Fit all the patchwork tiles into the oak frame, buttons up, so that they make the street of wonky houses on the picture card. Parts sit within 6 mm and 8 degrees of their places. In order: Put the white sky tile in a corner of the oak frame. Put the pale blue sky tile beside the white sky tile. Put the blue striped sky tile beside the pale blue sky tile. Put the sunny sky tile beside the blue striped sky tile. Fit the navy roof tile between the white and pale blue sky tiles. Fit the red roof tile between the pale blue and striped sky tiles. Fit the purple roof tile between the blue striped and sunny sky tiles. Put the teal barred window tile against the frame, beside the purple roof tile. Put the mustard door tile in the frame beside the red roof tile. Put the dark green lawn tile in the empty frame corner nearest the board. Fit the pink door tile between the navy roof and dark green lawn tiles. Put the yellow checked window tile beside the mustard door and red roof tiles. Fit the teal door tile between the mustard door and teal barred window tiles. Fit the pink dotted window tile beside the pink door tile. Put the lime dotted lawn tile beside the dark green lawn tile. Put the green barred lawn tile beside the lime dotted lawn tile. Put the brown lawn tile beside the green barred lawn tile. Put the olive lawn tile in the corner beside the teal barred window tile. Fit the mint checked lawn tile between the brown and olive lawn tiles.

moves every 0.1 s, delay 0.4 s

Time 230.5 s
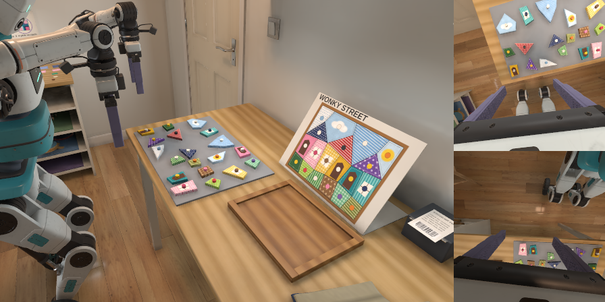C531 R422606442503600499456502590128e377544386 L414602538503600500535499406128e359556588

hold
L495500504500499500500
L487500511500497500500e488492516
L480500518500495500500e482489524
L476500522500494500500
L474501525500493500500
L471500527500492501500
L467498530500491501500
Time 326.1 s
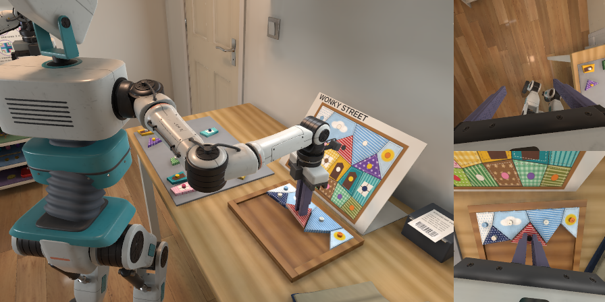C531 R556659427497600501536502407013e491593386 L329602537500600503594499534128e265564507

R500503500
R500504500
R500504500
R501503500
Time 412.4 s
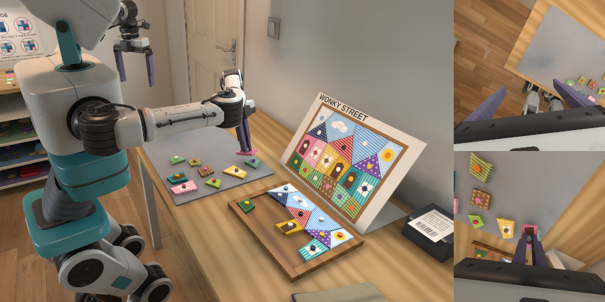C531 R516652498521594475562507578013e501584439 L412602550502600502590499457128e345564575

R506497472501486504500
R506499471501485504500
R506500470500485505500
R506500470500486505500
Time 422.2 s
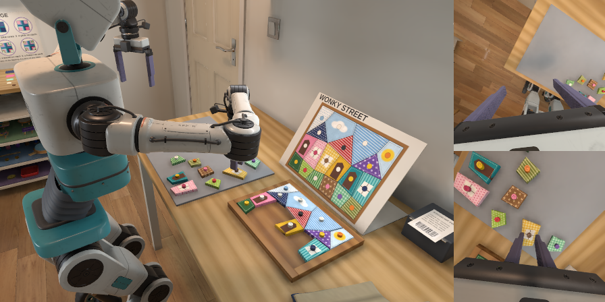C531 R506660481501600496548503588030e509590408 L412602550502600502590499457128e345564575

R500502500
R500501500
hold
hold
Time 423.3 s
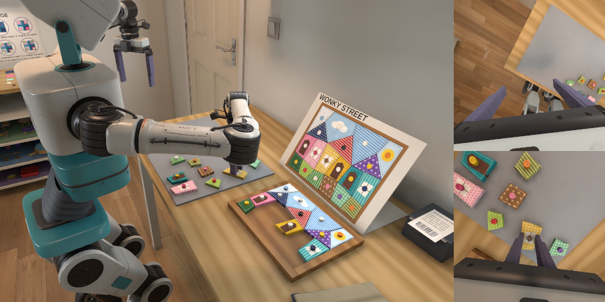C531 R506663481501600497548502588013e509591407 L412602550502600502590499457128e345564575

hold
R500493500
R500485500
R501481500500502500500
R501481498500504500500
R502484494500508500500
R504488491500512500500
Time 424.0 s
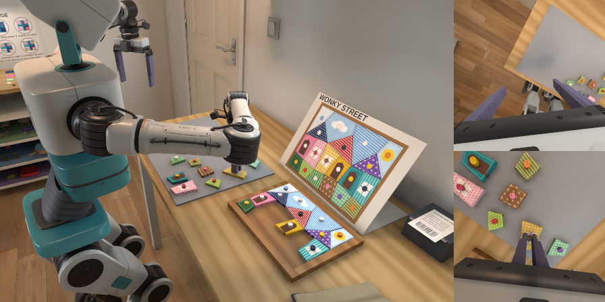C531 R506661481501600497548502588012e509590407 L412602550502600502590499457128e345564575

R507493487500515500500
R509497483499517500500
R510499481499519500500
R510500480500519500500
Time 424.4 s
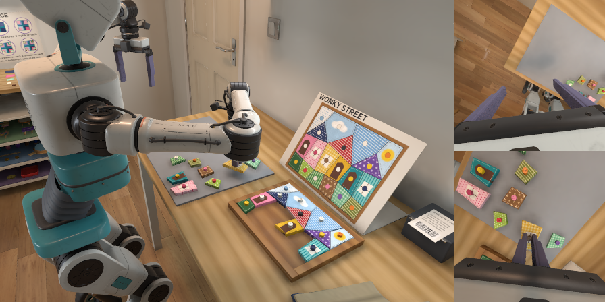C531 R507654480501600497556502583012e509587405 L412602550502600502590499457128e345564575

R510500479500518500500e498496479
R510500478500518500500
R510500478500519500500
R511500478500519500500
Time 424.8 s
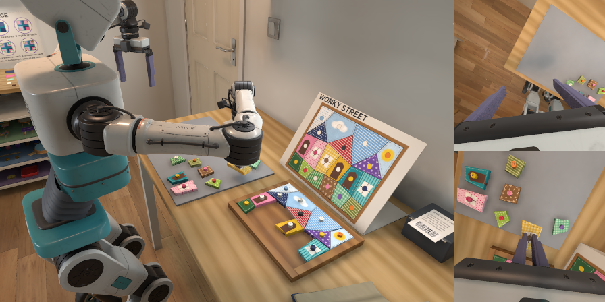C531 R510652474500600496574502568012e509587400 L412602550502600502590499457128e345564575

R511500478500519500500
R510500478499519500500
R511500478499519500500
R511500478500518500500
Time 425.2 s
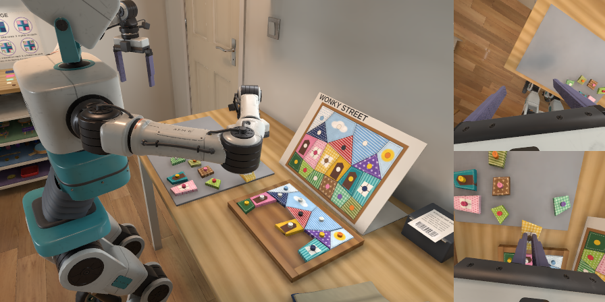C531 R515652464499600497591502541012e508586388 L412602550502600502590499457128e345564575

R511500479500518500500
R510500479500519500500
R511500479500519500500
R512501479500518500500
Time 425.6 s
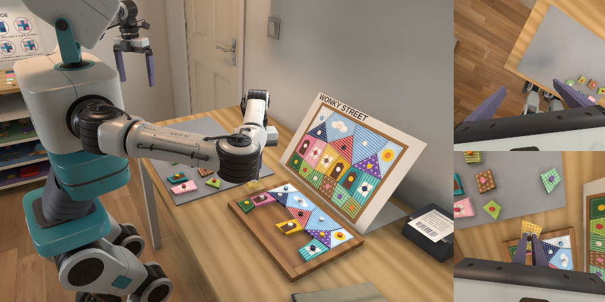C531 R521652455498600497599502513012e506585380 L412602550502600502590499457128e345564575

R512501478499519500500
R511500478499519499500
R511499479500519499500
R512499479500519500500
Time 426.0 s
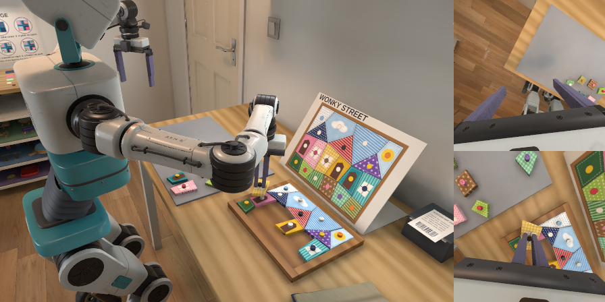C531 R525652448497600498599502487012e504585374 L412602550502600502590499457128e345564575

R513501479500518500500
R512503480500518500500
R511504481500519500500
R509503484500518499500
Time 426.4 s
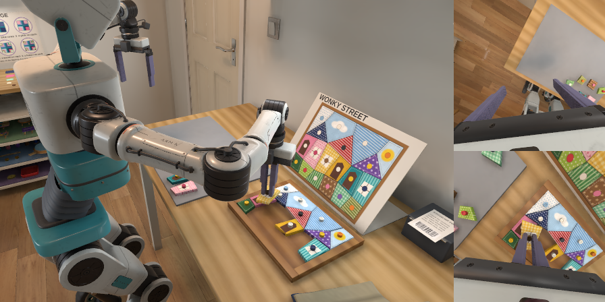C531 R532652437497600498590502456012e500585367 L412602550502600502590499457128e345564575

R507504487500516499500
R504505491500514500500
R502505494499510500500
R501504497499506500500
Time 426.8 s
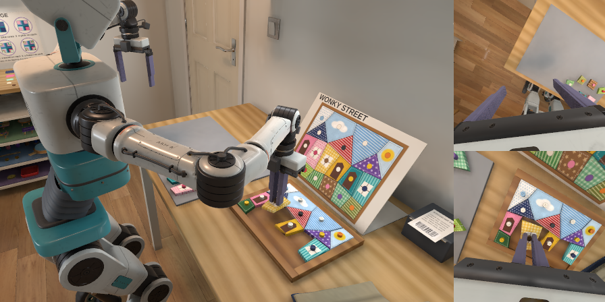C531 R537653430496600499576502435012e498585364 L412602550502600502590499457128e345564575

R501503499
R500504500
R500504500
R500504501
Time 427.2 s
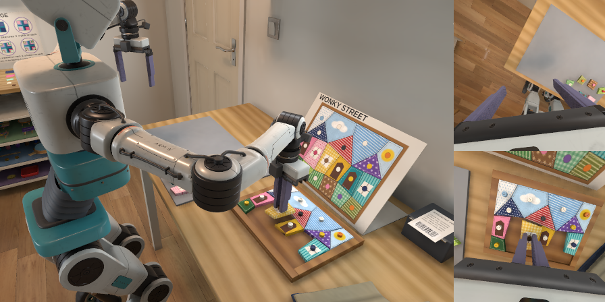C531 R540655426497600499560501420012e497585362 L412602550502600502590499457128e345564575

R500503501501500500500
R500502500
R499502500
hold
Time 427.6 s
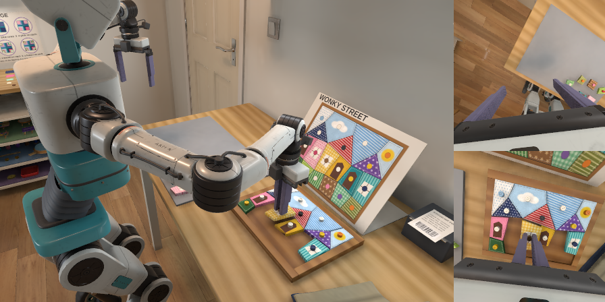C531 R540657425497600499559501419012e497585362 L412602550502600502590499457128e345564575

hold
hold
hold
hold
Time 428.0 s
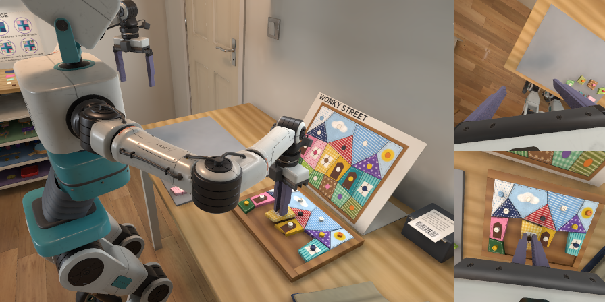C531 R540658426497600500559502419012e497586362 L412602550502600502590499457128e345564575

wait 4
R500501500
R500502500
R499502500
R500502500
R500503500
hold
R500501500
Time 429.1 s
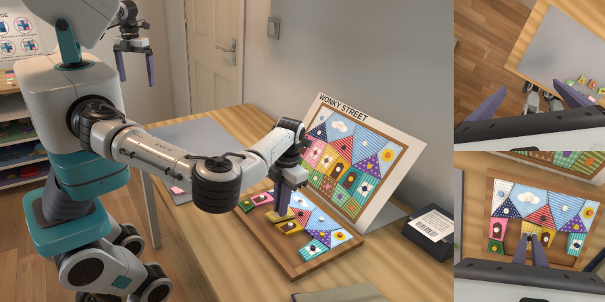C531 R539659426497600500559502419012e497586361 L412602550502600502590499457128e345564575

R501501500
R501502500
hold
R500501501
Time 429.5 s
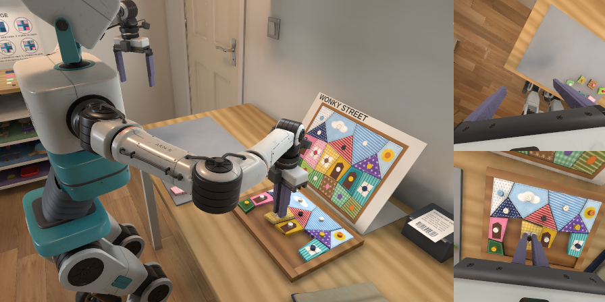C531 R539660426497600500559502419012e497586362 L412602550502600502590499457128e345564575

R499502501
R499503500
R501502499
hold
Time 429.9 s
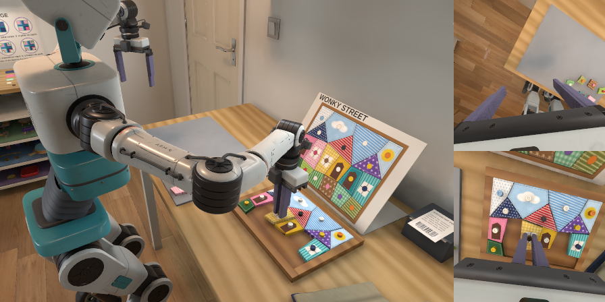C531 R540660426497600500559502419012e497586362 L412602550502600502590499457128e345564575

R501501500
R501501500
R501501499
R501501499
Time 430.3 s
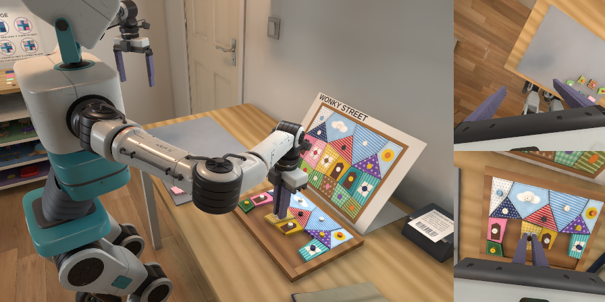C531 R540661426497600500559502419012e497586362 L412602550502600502590499457128e345564575

hold
hold
hold
R500501501
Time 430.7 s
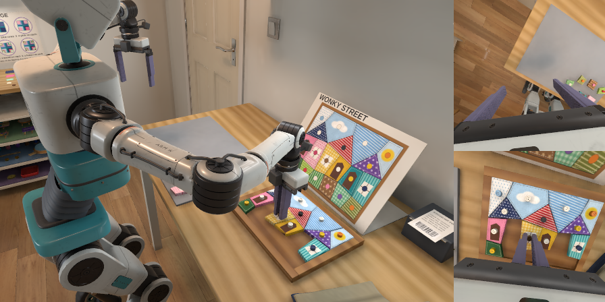C531 R540661426497600500559502419012e497587362 L412602550502600502590499457128e345564575

hold
hold
hold
hold
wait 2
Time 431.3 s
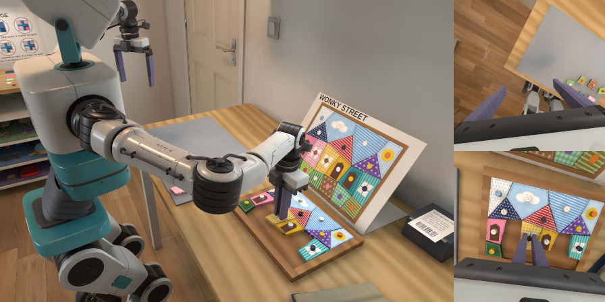C531 R540662426497600500559502419012e497587362 L412602550502600502590499457128e345564575

hold
hold
R500500500500500500518
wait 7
R500493500
R499487501
R498484502500501500500
R495486503500502500500
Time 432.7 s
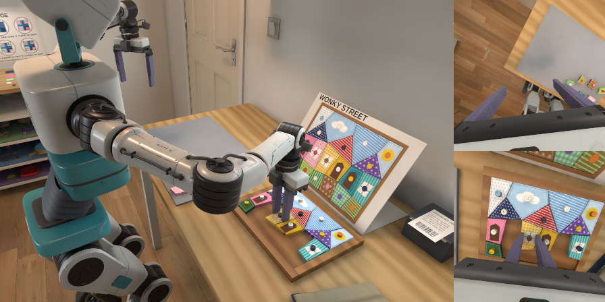C531 R540662426497600500559502419030e497587362 L412602550502600502590499457128e345564575

R489489508500504500500e501494500
R481493514500506500500
R474496520500507500500
R468499523499507501500
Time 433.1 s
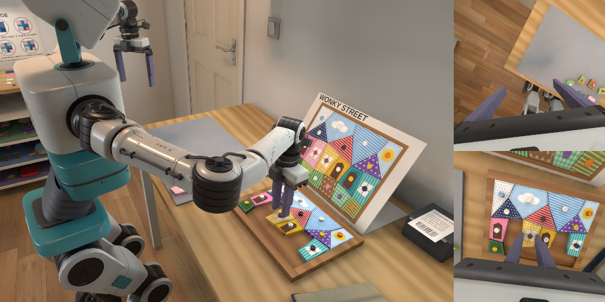C531 R540657426497600500559502419030e497586362 L412602550502600502590499457128e345564575

R462500527500508501500
R458500530500508500500
R456499529500508500500
R456499529500508501500
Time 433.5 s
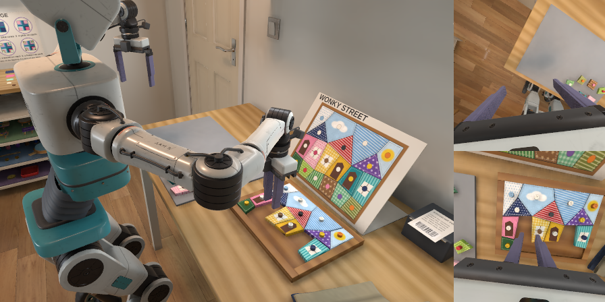C531 R530654433497600500551502414030e498584363 L412602550502600502590499457128e345564575

R457500528500508501500
R457501527500508501500
R456501526501508501500e510501529
R455500526501508501500
